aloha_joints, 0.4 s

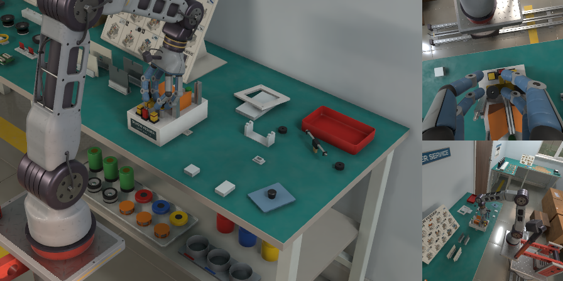R joints 1 9 109 3 83 -84, 680 7 120, -37 6 -93, 15 99 0, 30, tips 18 -23 147, 18 23 147, -18 23 146, -18 -23 147. Torso joints 156. Base. Camera -389 -1053 1100, 62 51 -59, 64 -76 2
[0.017, 0.159, 1.911, 0.053, 1.449, -1.458, 0.23, 0.018, -0.023, 0.147, 0.018, 0.023, 0.147, -0.018, 0.023, 0.146, -0.018, -0.023, 0.147, 0.156, 0.000, 0.000, 0.000]

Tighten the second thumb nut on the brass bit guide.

[0.017, 0.159, 1.911, 0.053, 1.449, -1.457, 0.12, 0.018, -0.015, 0.147, 0.018, 0.015, 0.147, -0.018, 0.019, 0.146, -0.018, -0.018, 0.147, 0.156, 0.000, 0.000, 0.000]
